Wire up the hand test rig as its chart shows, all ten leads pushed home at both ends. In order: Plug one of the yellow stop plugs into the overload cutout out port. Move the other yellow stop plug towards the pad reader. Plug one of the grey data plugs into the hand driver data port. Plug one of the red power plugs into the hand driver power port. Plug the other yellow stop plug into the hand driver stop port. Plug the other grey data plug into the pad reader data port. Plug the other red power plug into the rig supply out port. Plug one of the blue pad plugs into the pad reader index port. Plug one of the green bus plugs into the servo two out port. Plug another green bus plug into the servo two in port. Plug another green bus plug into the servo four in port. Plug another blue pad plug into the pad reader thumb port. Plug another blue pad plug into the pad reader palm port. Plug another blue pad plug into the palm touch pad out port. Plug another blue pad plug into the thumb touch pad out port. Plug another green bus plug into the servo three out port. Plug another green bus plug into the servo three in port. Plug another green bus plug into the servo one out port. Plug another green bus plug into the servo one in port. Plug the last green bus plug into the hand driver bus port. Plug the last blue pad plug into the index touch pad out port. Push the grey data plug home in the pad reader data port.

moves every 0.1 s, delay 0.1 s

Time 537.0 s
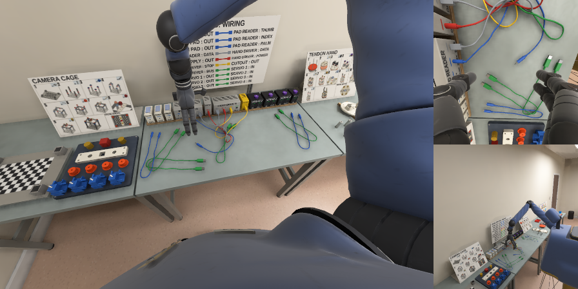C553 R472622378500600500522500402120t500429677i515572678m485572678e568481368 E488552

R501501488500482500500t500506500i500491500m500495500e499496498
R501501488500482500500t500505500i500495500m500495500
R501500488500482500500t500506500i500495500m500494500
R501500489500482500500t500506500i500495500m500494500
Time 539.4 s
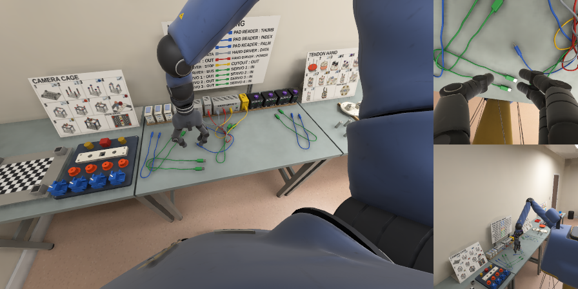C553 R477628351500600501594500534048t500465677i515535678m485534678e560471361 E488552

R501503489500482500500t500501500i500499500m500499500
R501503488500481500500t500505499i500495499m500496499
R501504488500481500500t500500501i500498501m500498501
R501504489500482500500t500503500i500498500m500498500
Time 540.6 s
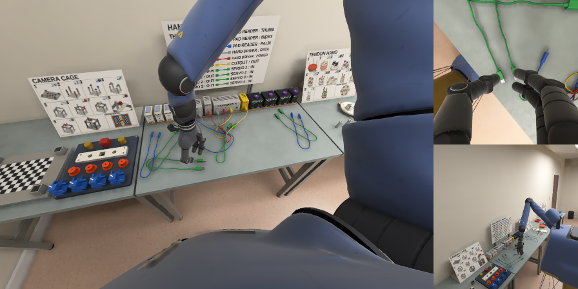C553 R480634337500600501533500594020t500480675i515523677m485523677e552470360 E488552

R501506489500482500500t500496502i500500501m500500501
R501511491500482500500t500502500i500498500m500498500e492508504
R500516493500482500500t500497501i500500501m500500501
R500518494500484500500
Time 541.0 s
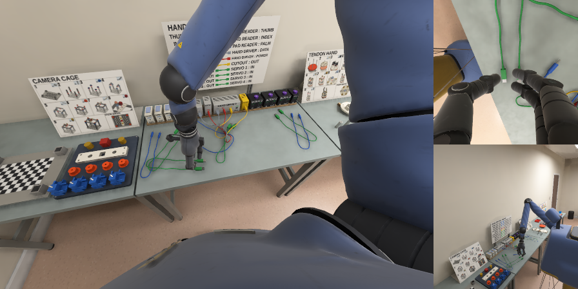C553 R480639333500600501509500600021t500479676i515522678m485522678e549471361 E488552

R500517496500486500500
R500512497500490500500
R500507498500495500500
R500502498500498500500
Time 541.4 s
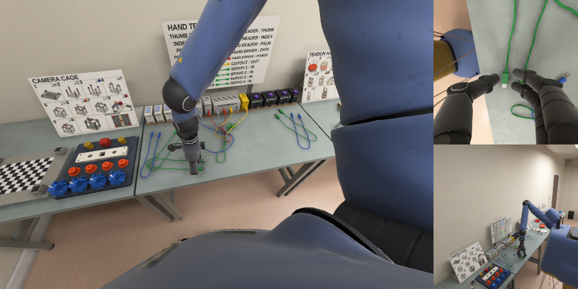C553 R480645332499600500491500600024t500476676i515522678m485522678e545477364 E488552

hold
R499499499
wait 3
R499500499
R498501499
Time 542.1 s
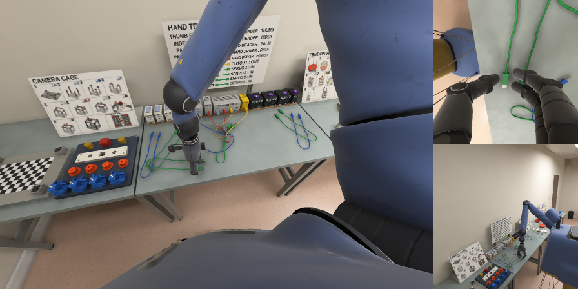C553 R480646332499600500490500599024t500476676i515522678m485522678e545478365 E488552

R497502498500500499500
R497503498e492502500
R498503499
R499504499
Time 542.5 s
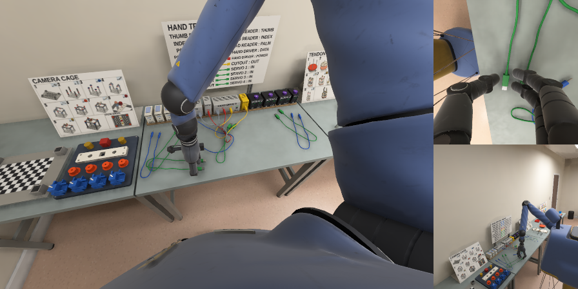C553 R480647332500600500490500599024t500476676i515522678m485522678e542478365 E488552

R499504498
R499504498
R499503499
R499503499
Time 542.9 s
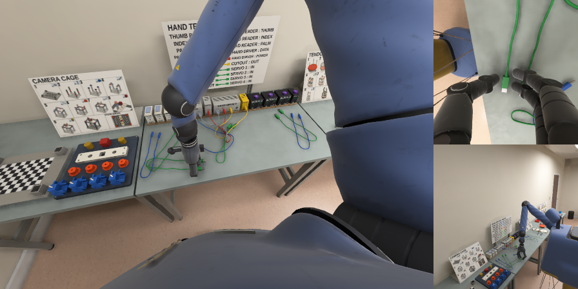C553 R479650332500600500490500599024t500476676i515522678m485522678e541481366 E488552

R500502499
R500502499
R500501499
R499499499
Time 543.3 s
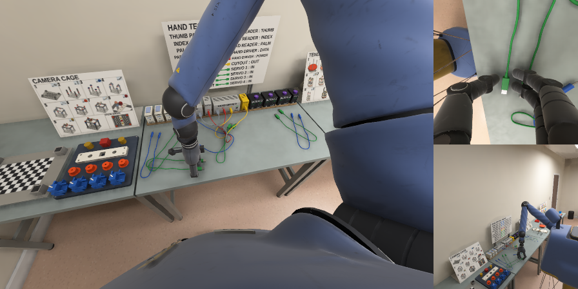C553 R480651332500600500490500599023t500476676i515522678m485522678e540482367 E488552

Ri500501500m500501500
hold
hold
hold
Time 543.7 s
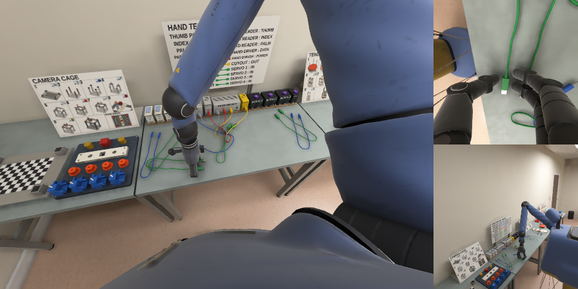C553 R480651332500600500490500599024t500476676i515523678m485523678e540482367 E488552

R500499499
R500499499501500500500
R499499499503500500500
R498500498505500500500
R498501498504500500500e495505502
Re504511507
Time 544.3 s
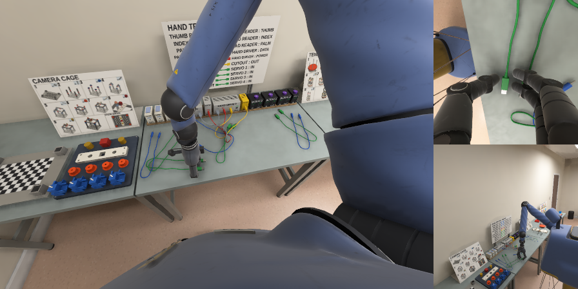C553 R479651332500600504489496599024t500476676i515523678m485523678e537481366 E488552

R499502500t500501501i500497500m500497500
Rt500503501i500495500m500495500
Rm500495500
Rt500504500i500495500m500495500
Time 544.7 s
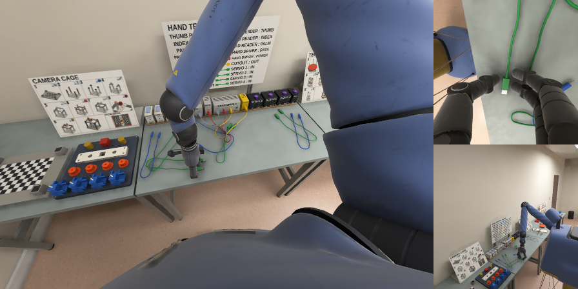C553 R479651331500600504489496599021t500478676i515521678m485521678e539483367 E488552

Rt500505500i500495500m500495500
Ri500495500m500495500
Rt500504500i500495500m500495500
Rt500499500i500495500m500500499
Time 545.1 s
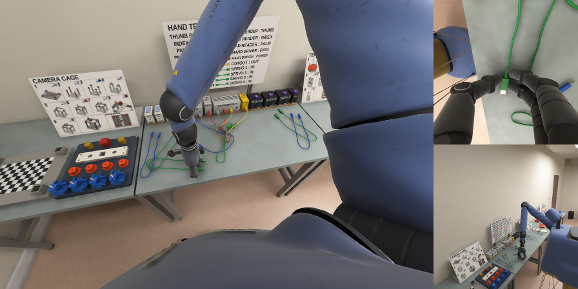C553 R479651332500600504489496599010t500482676i515514678m485515678e539483367 E488552

Ri500495500m500501499
Ri500495500
Ri500494500
Rt500499501i500494500
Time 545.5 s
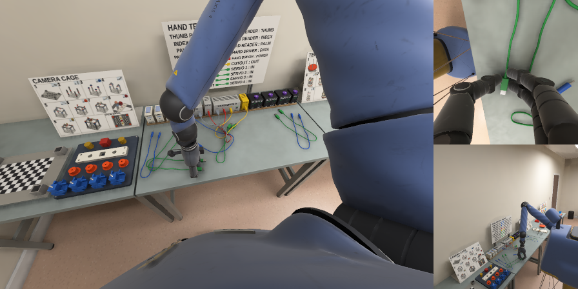C553 R479651332500600504489496599009t500481676i515510678m485516678e539483367 E488552

Rt500502500i500497499m500498500
Rt500506498i500495497m500495498
Rt500510497i500492496m500492498
hold
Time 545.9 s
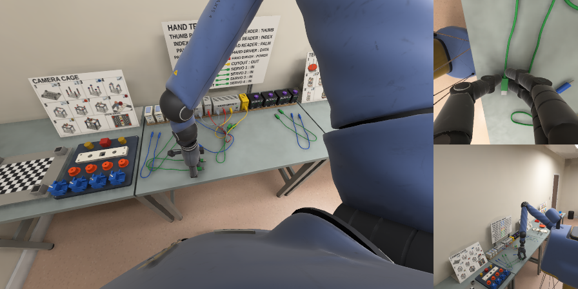C553 R479651332500600505490495599008t500481676i515507679m485515678e539483367 E488552

Rm500493498
R500501500
R500500500t500509497
R500499500
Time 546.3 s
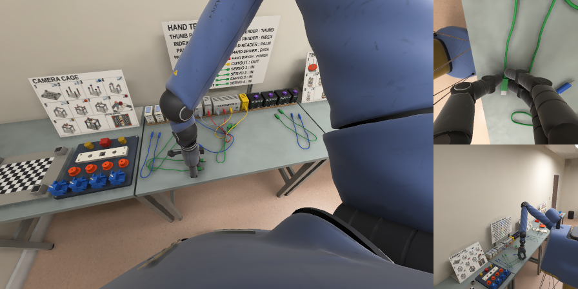C553 R479651332500600505489495599006t500482676i515507678m485514678e539483367 E488552

R500497499
R500495499
R500493499
R499492499t500507497i500494497m500493497
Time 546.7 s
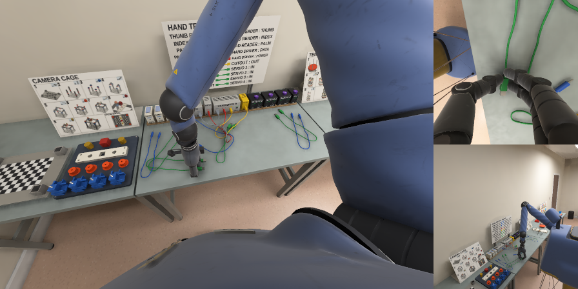C553 R480649332500600505490495599000t500486675i515505677m485512677e540481366 E488552

R498493499t500503499i500496498m500496499
R498494499t500503499i500495498
hold
Rt500504499
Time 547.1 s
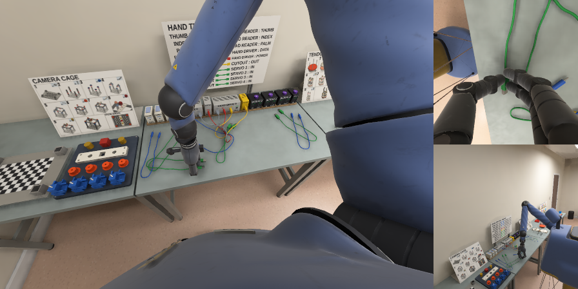C553 R479647332500600505490495599000t500487674i515504677m485511677e540479365 E488552

Rm500496498
Rt500505499i500494498m500495498
Rt500505498
Rt500506498m500494498
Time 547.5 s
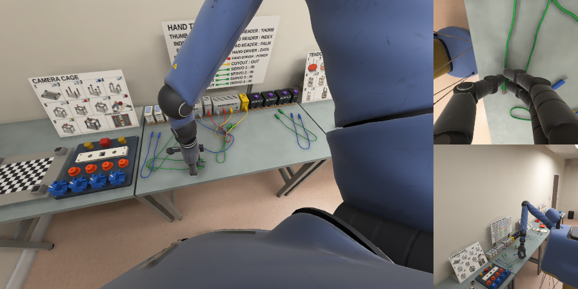C553 R479647332500600505490495599000t500487675i515504678m485511677e540479365 E488552

Ri500493497
hold
hold
hold
R500501498506500501500
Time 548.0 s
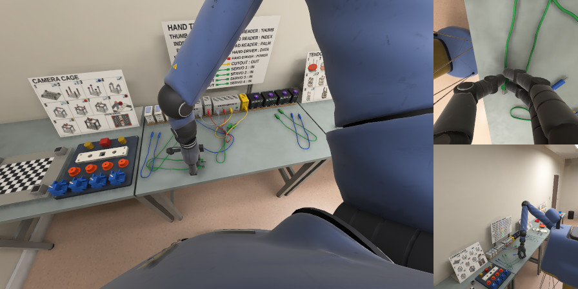C553 R479647332500600505490495599000t500488675i515504678m485511678e540479365 E488552

R500504497511500502500t500506498
R499503497509500501500t500503499i500498498m500496498
Rt500498501i500506500m500502500
Rt500495501i500512500m500505500
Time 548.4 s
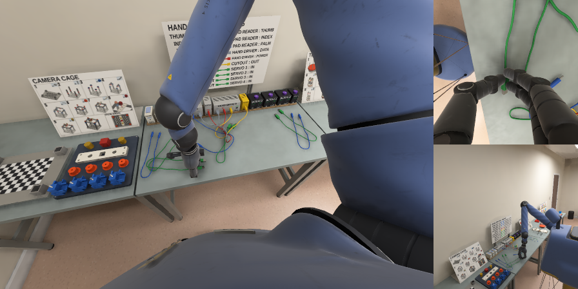C553 R479648332498599516490484598000t500488675i515504678m485511678e532479364 E488552

Rt500494501i500512500m500505500
Rt500496501
Rt500496501i500506501m500504501
Rt500493500i500508500m500508500
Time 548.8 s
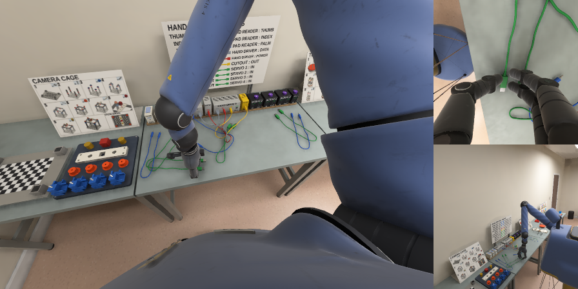C553 R479648332498599516490484598012t500482676i515516678m485516678e532479363 E488552

Rm500507500
Ri500504500
Rt500498500
hold
R499499499499500500500t500495500i500505500m500505500
